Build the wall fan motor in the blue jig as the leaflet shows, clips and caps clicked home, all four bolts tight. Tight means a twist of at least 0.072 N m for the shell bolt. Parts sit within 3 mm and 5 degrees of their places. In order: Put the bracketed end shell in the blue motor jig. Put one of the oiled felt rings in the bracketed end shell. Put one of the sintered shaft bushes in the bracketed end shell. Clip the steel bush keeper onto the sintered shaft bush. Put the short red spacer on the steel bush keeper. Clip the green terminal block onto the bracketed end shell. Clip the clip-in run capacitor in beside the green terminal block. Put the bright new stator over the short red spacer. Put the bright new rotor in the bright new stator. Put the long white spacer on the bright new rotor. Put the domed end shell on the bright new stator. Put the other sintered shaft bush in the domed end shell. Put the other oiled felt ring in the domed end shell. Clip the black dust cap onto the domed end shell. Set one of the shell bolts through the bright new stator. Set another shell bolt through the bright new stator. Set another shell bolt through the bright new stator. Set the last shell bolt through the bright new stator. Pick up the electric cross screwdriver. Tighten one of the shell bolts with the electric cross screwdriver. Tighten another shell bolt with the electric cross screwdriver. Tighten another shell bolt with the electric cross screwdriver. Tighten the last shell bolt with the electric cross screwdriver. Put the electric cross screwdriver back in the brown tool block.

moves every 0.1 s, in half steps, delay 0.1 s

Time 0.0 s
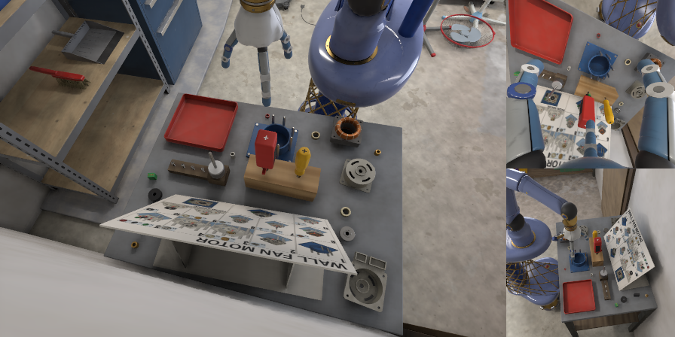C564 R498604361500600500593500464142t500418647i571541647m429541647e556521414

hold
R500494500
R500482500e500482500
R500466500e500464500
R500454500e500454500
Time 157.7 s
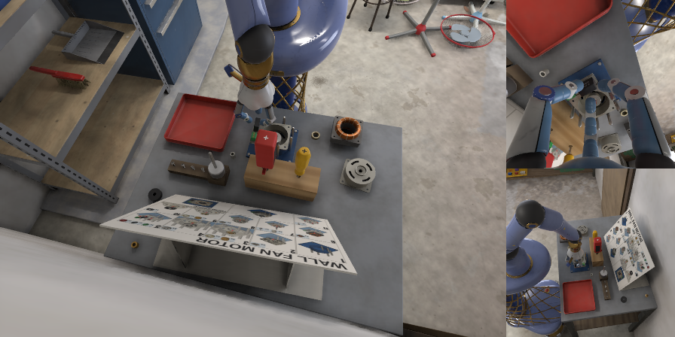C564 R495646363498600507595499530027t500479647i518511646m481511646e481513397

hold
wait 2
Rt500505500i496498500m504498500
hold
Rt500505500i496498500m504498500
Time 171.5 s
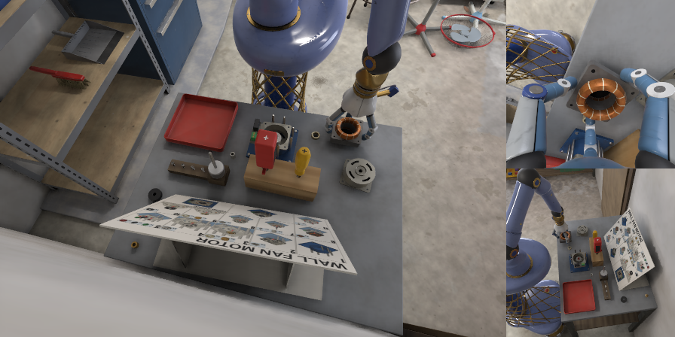C564 R561662365500600501473501404080t500469647i549529647m451528646e543524389

Rt500512496i482489499m519490499
Rt500524489i465480492m535480492
Rt500532482i454475484m546474483
Rt500531483
Rt500525486i454480484m545480484
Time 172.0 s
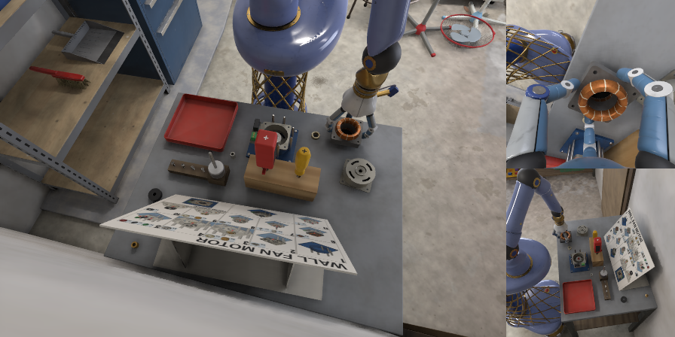C564 R561662365500600501473501404068t500478644i547523646m454521646e543524389

Rt500522488m546482484
Ri453481484m546483484
Rt500522489
R500498500
R500488500t500521489i453482484m547484484
R498480499
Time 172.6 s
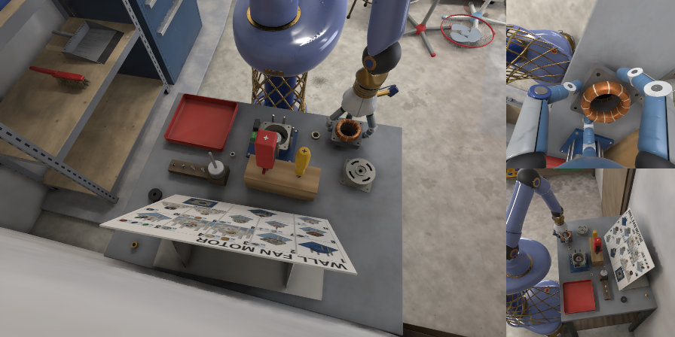C564 R561662365500600501473501404067t500479644i547523646m454522646e543524389

R498476499i452482483m548483483
R500478500
R500480500t500519490i451482482
hold
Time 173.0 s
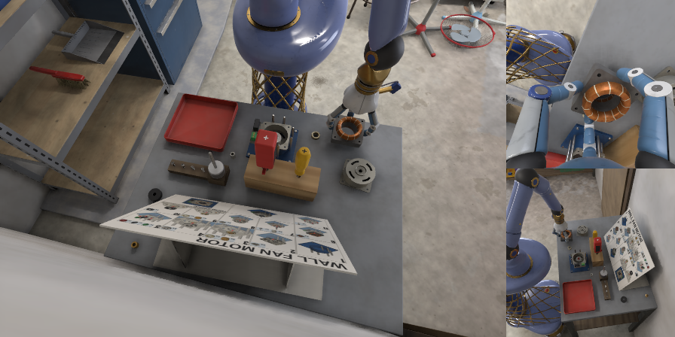C564 R561659365500600502473502404067t500479643i547524646m454523646e542521390

R500492500t500518491m549483482
R500494500497500501500
Rt500517492i451483483m549484483
hold
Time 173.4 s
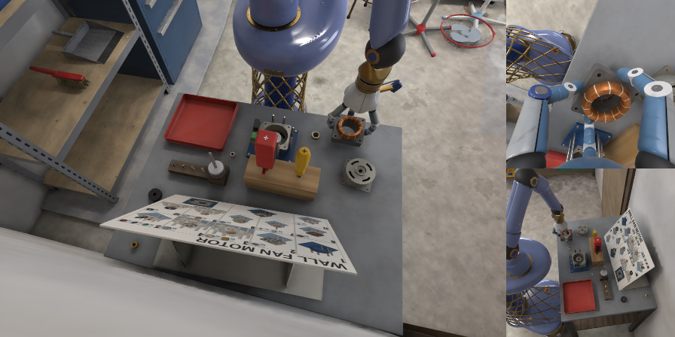C564 R561658365500600501473501404067t500479643i547524646m454523646e541520391

hold
R497480501497506501500
R496466499499516502500t500516493i451484483m549484482
R487456498499526502500
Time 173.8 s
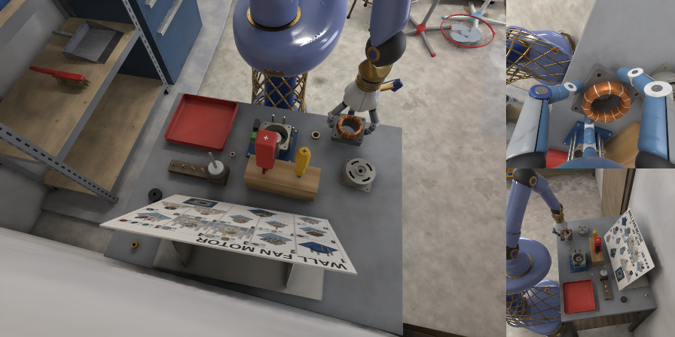C564 R561656365500600500470500404067t500479643i547524646m454523646e541519392

R477454495499532502500
R468458493499534502500t500515493i451485483m549485482
R465464491499536502500
R463472490499538502500t500514494m549486483e478486512
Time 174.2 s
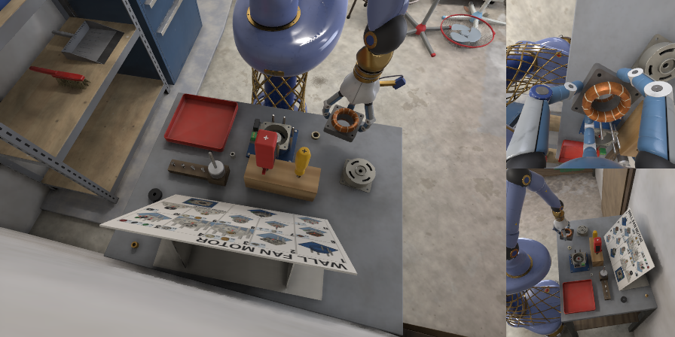C564 R556648364499600501449500414067t500480644i547524646m454523646e537514398

R463476490499538502500t500513494i451486483
R462480492498538503500
R464482493498536503500t500512494m549487483
R465486491498536503500i451487483
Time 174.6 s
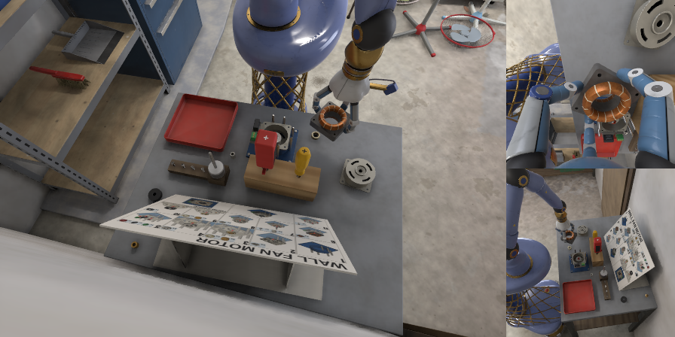C564 R548644362498600501427499431067t500480644i547524646m454523646e533511400

R463486490499538502500t500512495
R465486491499538502500t500511495m549488483
R465488491498536503500
R465488491498536503500t500510496
